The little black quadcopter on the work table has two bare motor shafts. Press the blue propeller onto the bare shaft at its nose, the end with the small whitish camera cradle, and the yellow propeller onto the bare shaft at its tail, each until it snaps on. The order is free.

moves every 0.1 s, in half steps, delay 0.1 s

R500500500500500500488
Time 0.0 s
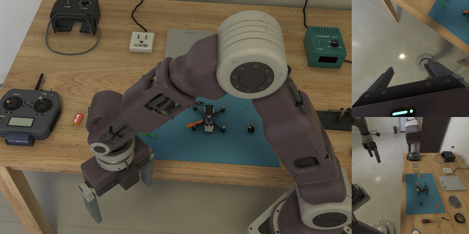C551 R471681346500600500576500565110e515573331

R501502506500498500500
R502506514500494500476
R502510530500488500500
R504516546500484500482
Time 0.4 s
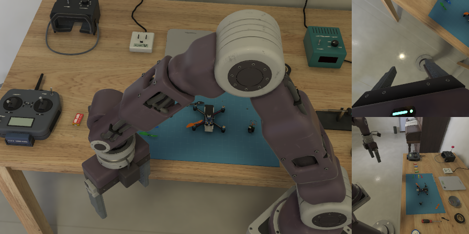C551 R471682348500600500574500567086e514573332

R508524566500482500500
R510530583500482500488
R512534595500482500500
R512538601502482500488
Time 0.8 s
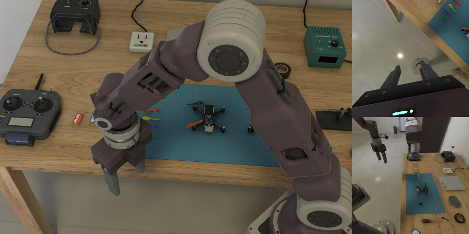C551 R473688363500600499565501576063e511576340

R511540603502482500500
R511540603502480502488
R511536603502480502500
R511536605502480500488
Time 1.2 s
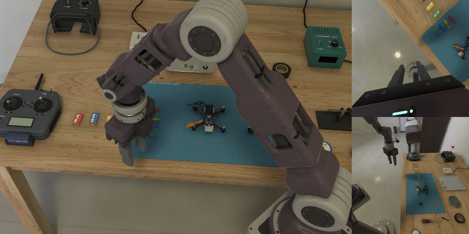C551 R475696384500600499553501585039e508582355

R513536603502482500500
R511536603502482502491
R509538604502482502500
R508542602502482500500
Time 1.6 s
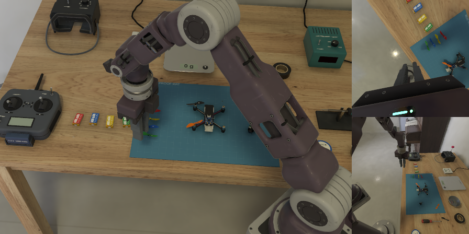C551 R477703406500600499542501591018e508592372

R510550598502482500500
R509556594502480502500
R510560583504480502500
R508560569504482500500
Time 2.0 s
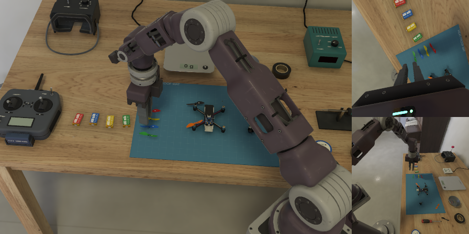C551 R479714426500600499528501596018e510606387

R504556548502482500500
R502548530502482502500
R500536516502484502500
R499524508502486500500
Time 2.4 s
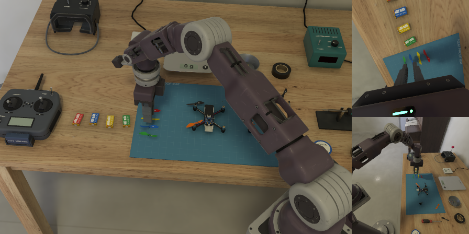C551 R480725435500600499516501599018e510620395

R498512504
R498508500
R500504500
hold
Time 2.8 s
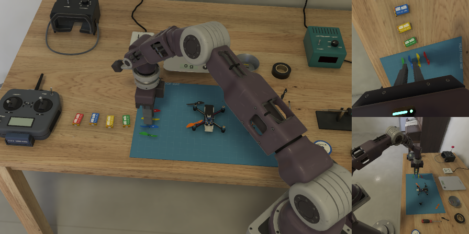C551 R480728435500600500511500599018e510623396

hold
hold
R500508502500498502500
R500518502
R502526502500498500500
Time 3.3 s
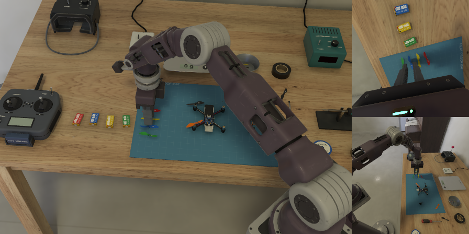C551 R480729436500600500511500599018e510623396

R502528500
R500528500
R498524500
R500518500
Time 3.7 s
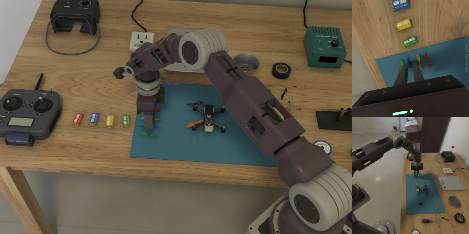C551 R480735436500600500510500599018e510628397

R500512500
R500508500
hold
R500502500
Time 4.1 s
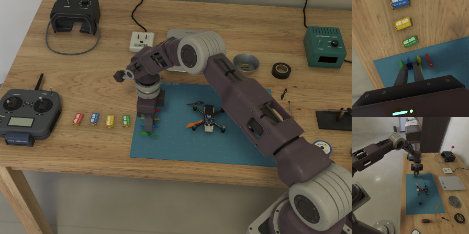C551 R480737436500600500510500599018e509630397

R500502500500500500482
hold
hold
hold
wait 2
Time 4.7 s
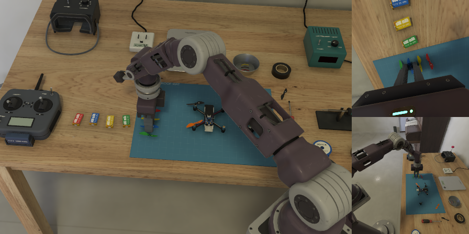C551 R480737436500600500510500599018e509630397

hold
hold
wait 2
R500490500
R502476500
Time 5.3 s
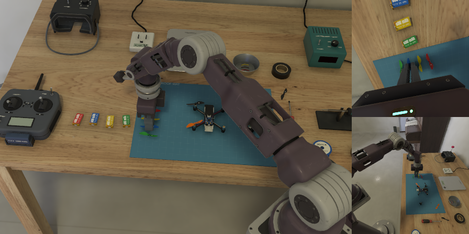C551 R480737436500600500510500599007e509630397

R504458500
R508444501
R528436501
R550438500
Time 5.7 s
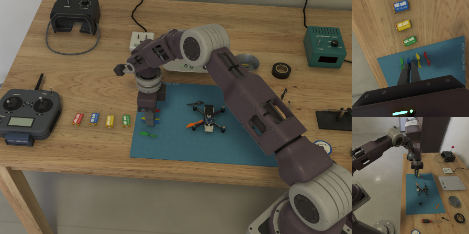C551 R481729436500600500510500599007e511623396

R574456497
R590478493
R600494494
R600498496
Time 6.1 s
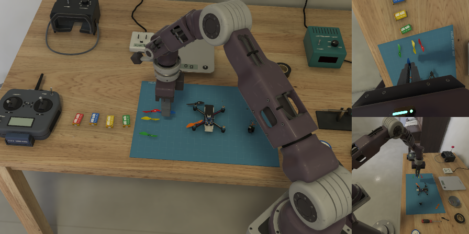C551 R495720435499600500510500600007e520610396

R600498498
R602498498
R597500498
R585504500
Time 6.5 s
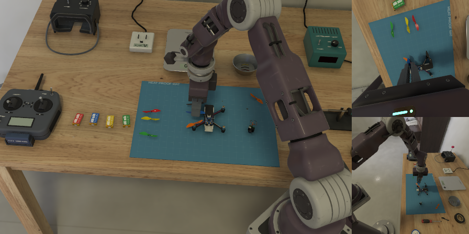C551 R516720435499600500510500600007e532604398

R568508500
R552512498
R532512496
R518508498
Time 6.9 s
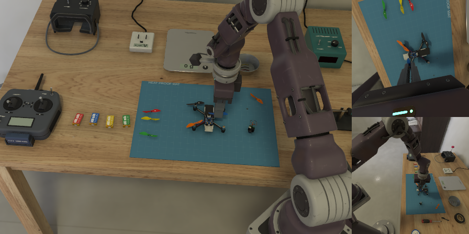C551 R531721435500600500510500599007e540603400

R508506499
R504504500
hold
hold
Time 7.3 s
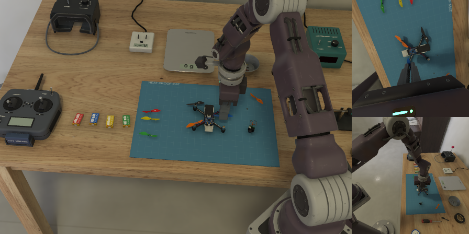C551 R533723434500600500510500600007e541604400

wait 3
R502508496
R503516494
R505518491
R505514491
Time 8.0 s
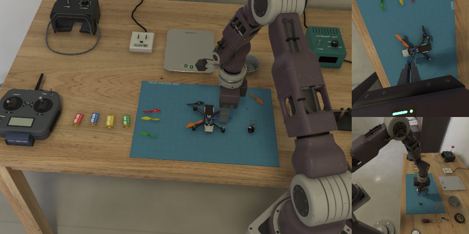C551 R534725433500600500510500599007e541604401

R503516492
R503516492
R503514496
R502510500
